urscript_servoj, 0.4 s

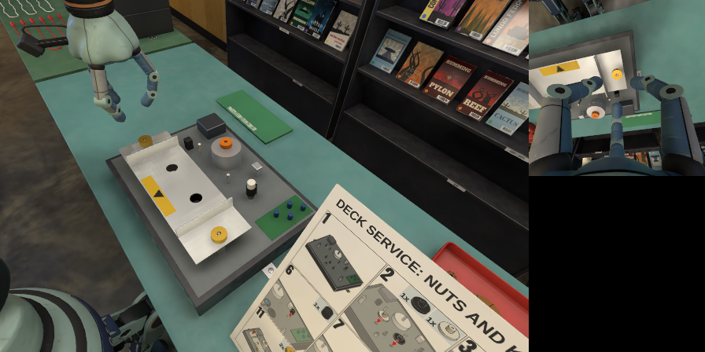R joints -35 -11 119 -7 62 -6, 268 178 994, 1 0 -100, 72 69 1, 47, tips 0 -32 147, 27 15 146, -27 16 147. Torso joints 155. Base. Camera 138 -286 1295, 49 45 -75, 72 -69 6
servoj([-0.6151, -0.1864, 2.0855, -0.1297, 1.0785, -0.0974])
rq_move(171)
set_thumb([0.000, -0.032, 0.147])
set_index([0.027, 0.015, 0.146])
set_middle([-0.027, 0.016, 0.147])
set_torso([0.155])
set_base([0.000, 0.000, 0.0000])

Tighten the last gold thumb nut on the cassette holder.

servoj([-0.7046, -0.2862, 2.0531, -0.1350, 1.2244, -0.0227])
rq_move(133)
set_thumb([0.000, -0.040, 0.147])
set_index([0.035, 0.020, 0.146])
set_middle([-0.035, 0.020, 0.147])
set_base([0.000, 0.000, 0.0001])
